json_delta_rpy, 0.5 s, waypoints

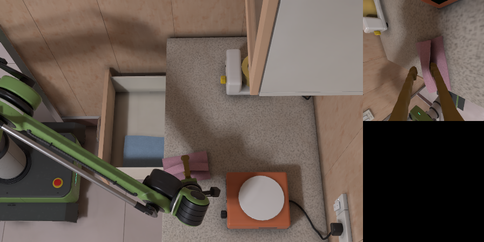R 858 -231 416, -10 70 -71, 10 -70 -71, 36. Camera 914 -723 1923, -4 40 -92, 100 1 -4

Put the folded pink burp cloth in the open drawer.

{"arm": {"position": {"x": 4.8, "y": -29.4, "z": 11.5}, "rotation": {"roll": -0.1, "pitch": -0.1, "yaw": 0.0}}}
